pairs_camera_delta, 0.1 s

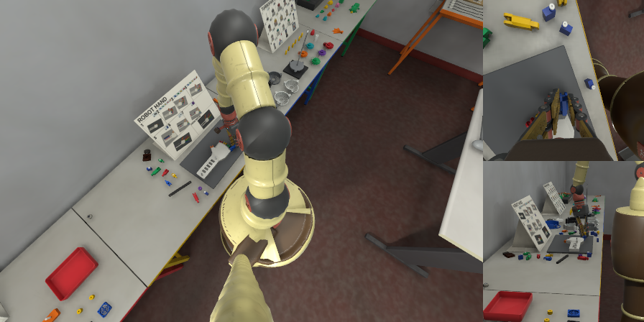R -34 -100 1057, 12 55 82, 57 64 -51, 17. Camera 973, 0 -41 -91

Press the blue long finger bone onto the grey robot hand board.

position x=+0 y=+0 z=+2 grip=-17
